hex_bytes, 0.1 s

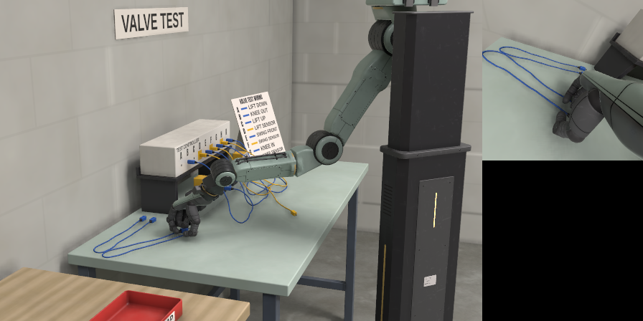R -198 742 1956, -15 97 -17, -75 0 66, 12, tips 22 35 129, 23 78 130, 8 53 89, -14 48 80. Base. Camera 748, 0 24 97, 100 1 0

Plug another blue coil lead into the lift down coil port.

7E07FA81C800800800E6D800800800800800800800800800800800800800800800
